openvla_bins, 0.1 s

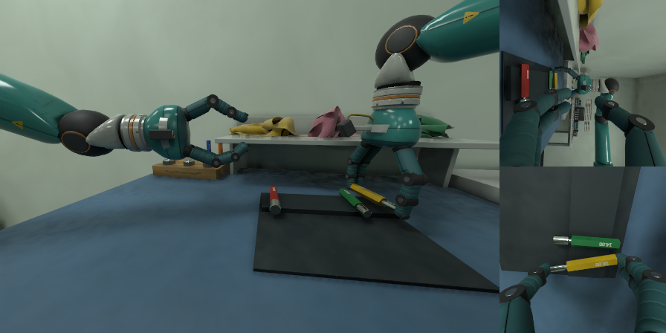R 232 49 307, 0 97 25, -3 -25 97, 96, tips 0 -55 147, 12 53 148, -12 64 147. L -19 -60 297, 99 -3 14, 0 -97 -25, 34, tips 0 26 146, 12 -25 147, -12 -25 147. Base. Head 24 14. Camera 1015, 0 -97 -25

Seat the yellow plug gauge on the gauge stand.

128 127 128 128 128 128 166 128 128 128 128 128 128 128 128 128 128 128 128 128 128 128 70 128 128 128 128 128 128 128 128 128 128 128 128 128 128
